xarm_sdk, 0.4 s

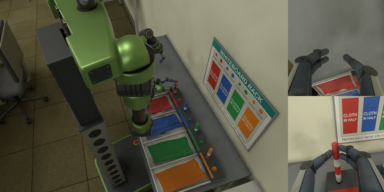R 475 82 147, 96 -26 2, -26 -96 0, 12, tips 0 -15 145, 12 14 146, -12 14 146. L 486 339 137, 0 0 -100, 76 -65 0, 35, tips 0 27 146, 12 -26 147, -12 -25 146. Base. Camera -95 -694 1227, 25 57 -78, 88 -46 -6
right.set_servo_cartesian([474.7, 82.3, 146.7, -3.3, -88.9, 168.0])
right.set_gripper_position(79)
right.move_thumb(0.0, -14.7, 144.7)
right.move_index(11.5, 14.1, 146.2)
right.move_middle(-11.5, 14.1, 145.8)
left.set_servo_cartesian([486.1, 339.1, 136.9, 179.9, 0.2, 49.4])
left.set_gripper_position(238)
left.move_thumb(0.0, 26.8, 145.6)
left.move_index(11.5, -25.9, 146.6)
left.move_middle(-11.5, -25.5, 146.4)
base.move(0.0, 0.0, 0.0)

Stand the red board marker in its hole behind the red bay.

right.set_servo_cartesian([475.9, 82.5, 138.8, -3.6, -88.9, 168.3])
right.set_gripper_position(0)
right.move_thumb(0.0, -5.9, 141.4)
right.move_index(11.5, 6.4, 143.3)
right.move_middle(-11.5, 6.4, 142.6)
left.set_servo_cartesian([486.0, 339.2, 137.0, 179.9, 0.3, 49.3])
left.set_gripper_position(236)
left.move_thumb(0.0, 26.9, 145.6)
left.move_index(11.5, -26.3, 146.6)
left.move_middle(-11.5, -25.9, 146.3)
base.move(0.1, 0.0, 0.0)
